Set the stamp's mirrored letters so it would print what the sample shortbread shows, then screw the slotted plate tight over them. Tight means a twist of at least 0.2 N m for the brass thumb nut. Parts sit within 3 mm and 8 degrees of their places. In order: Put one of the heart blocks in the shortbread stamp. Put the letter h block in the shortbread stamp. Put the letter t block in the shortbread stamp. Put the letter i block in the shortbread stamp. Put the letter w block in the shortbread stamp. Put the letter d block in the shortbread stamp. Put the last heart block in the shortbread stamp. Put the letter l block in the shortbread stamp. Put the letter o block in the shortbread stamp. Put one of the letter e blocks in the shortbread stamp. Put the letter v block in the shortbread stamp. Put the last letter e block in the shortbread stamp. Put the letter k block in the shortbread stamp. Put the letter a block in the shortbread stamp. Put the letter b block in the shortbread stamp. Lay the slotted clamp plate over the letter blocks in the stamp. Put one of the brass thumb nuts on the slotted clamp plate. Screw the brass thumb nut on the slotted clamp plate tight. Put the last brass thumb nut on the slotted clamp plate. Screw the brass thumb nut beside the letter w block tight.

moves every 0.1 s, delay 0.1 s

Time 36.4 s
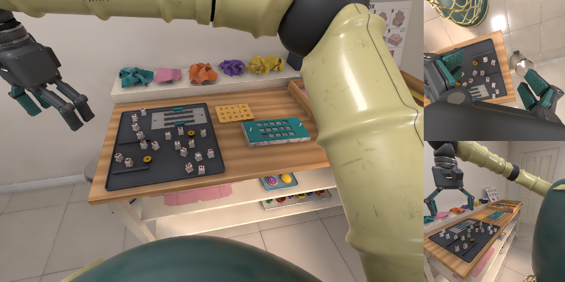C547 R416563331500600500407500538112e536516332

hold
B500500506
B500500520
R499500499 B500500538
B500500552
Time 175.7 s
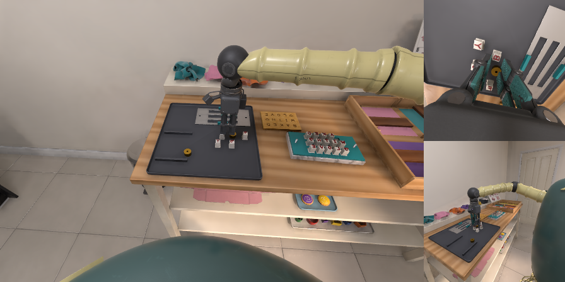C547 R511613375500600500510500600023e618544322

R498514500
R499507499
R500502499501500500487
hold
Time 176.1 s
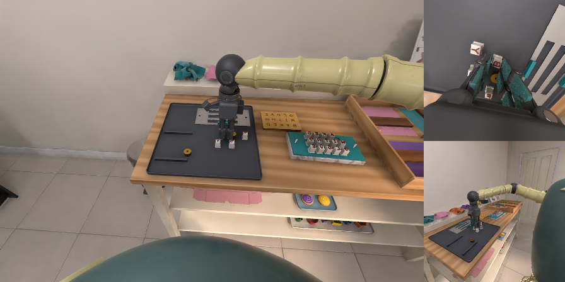C547 R510617375500600500509500600020e618546323

hold
hold
R500498500
R500490500500500500494
R502479500
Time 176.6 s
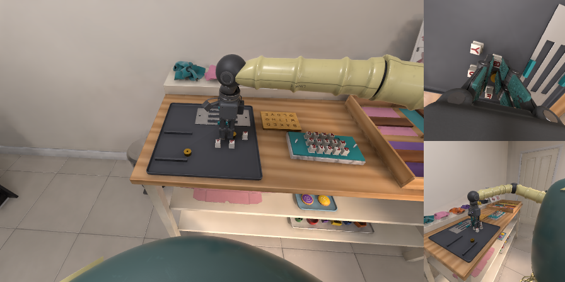C547 R510616375500600500509500600015e618545323

R510466499
R521458498
R540468497e528491477
R554484497
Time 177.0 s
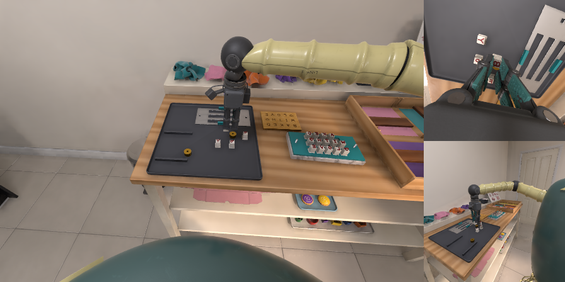C547 R517601374500600501509499600015e626538316

R562497496499501500500
R562500496
R561500495
R562500495e536508463
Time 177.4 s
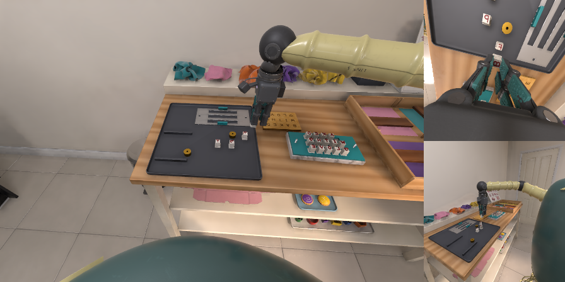C547 R543600373499600500510500600015e643540300

R563500495500501499500e534509462
R562501495e530509463
R560500495e527507463
R561500495499501499500e525509464
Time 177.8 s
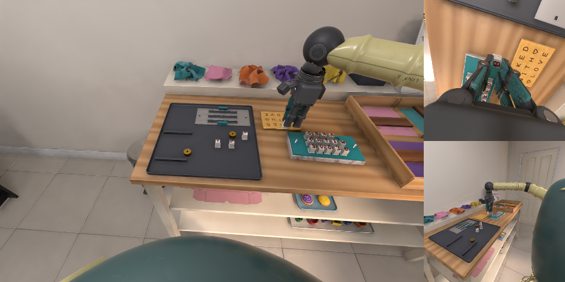C547 R571600370499600501511500599015e657544283

R561500495
R561502496
R560504496
R556508495
